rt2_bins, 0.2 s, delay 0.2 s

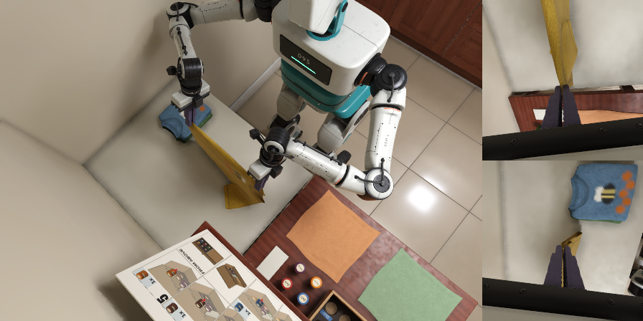R 502 -223 231, 34 -2 -94, -94 3 -34, 4. L 509 130 232, 34 -1 -94, -94 4 -34, 4. Base. Camera 677 374 1348, -16 -30 -94, -69 72 -11

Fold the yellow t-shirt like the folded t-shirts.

0 119 132 141 128 125 122 253 128 132 140 128 125 122 255 128 128 128
